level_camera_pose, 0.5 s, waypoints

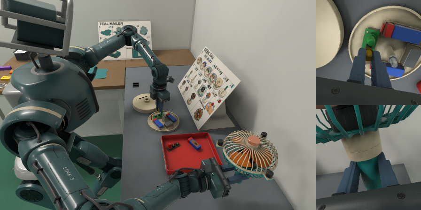R 274 546 390, 98 -1 22, 22 1 -98, 29. L 12 614 808, -1 100 1, 55 1 -84, 10. Base. Camera 673, 1 59 81, 100 -1 0
R568637348598499522522501402029 L503654452499600501555501416010 B500500500

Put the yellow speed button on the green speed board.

R568636348598498522522501402000 L503658452500600501555501416000
